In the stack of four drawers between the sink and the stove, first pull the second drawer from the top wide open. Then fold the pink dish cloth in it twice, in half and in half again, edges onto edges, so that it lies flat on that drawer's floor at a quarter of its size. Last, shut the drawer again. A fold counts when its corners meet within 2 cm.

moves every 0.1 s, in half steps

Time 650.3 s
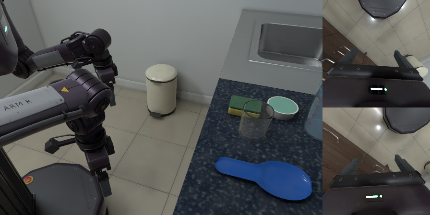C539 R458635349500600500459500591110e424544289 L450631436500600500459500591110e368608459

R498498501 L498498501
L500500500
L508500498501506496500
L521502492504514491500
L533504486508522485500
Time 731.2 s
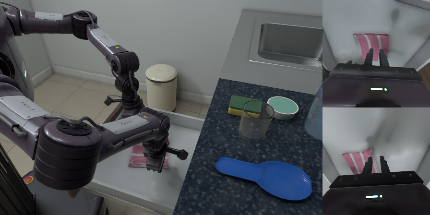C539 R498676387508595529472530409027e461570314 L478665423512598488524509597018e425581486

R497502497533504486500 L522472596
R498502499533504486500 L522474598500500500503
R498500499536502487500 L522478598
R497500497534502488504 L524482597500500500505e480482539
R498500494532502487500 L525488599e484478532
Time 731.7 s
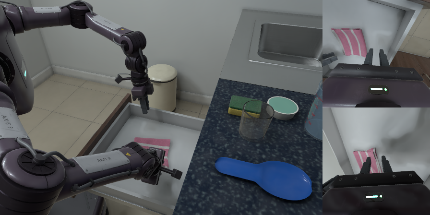C539 R498676386522578559476563426031e446573300 L485659453512598488524509597023e418574502

R499498496528502488500 L523494601500500500507
R497498497521502492500 L523498601
R497498497513502494500 L523498600500500500503
L523498600
R498498501502500499500 L522498598502500499503
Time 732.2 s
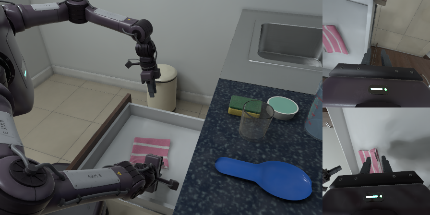C539 R498676386526570567478572434031e444574298 L492659478512598487524509597031e414573507

L521500592
L518500582
L513498559
L506498534
L503498516
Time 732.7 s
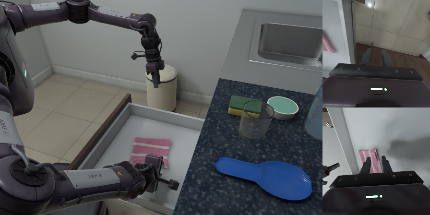C539 R498676386526570567478572434031e444574298 L496659495512599488524509597031e415572506

hold
hold
L496498499
hold
hold
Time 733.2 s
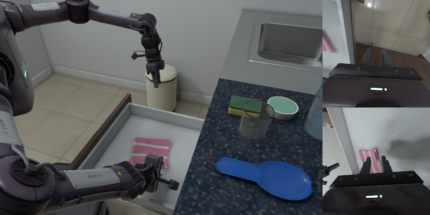C539 R498676386526570567478572434031e444574298 L496659495512599488524509597031e415572506

R499498502496500501500
R500500506490500503494
R504500513483498505500
R503500518474498510489
R503500518468498511500
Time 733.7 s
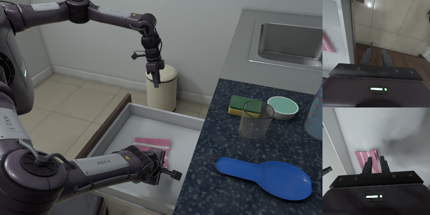C539 R499677389521581555475559423020e448574301 L496659495512599488524509597031e415572506

R504500520466496512491
R506500519466498512500
R506498519464498511495
R503498518464498511500
R504498520466498512500
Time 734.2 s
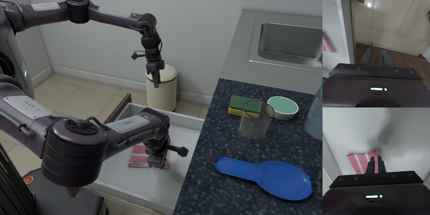C539 R501677394508597523472525407009e465571321 L496659495512599488524509597031e415572506

R504498520466498512500
R503498518466498512491
R503504516471498508500
R502512514479498506500
R500524508487498504500
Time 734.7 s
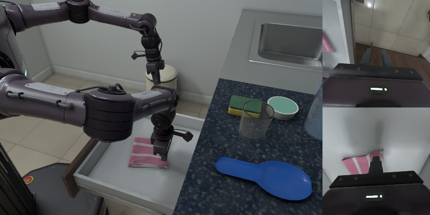C539 R502680398500600500473500404000e474572341 L496659495512599488524509597031e415572506

R501530504
R499526496500500500500
R497516488
R497508482
R497502482
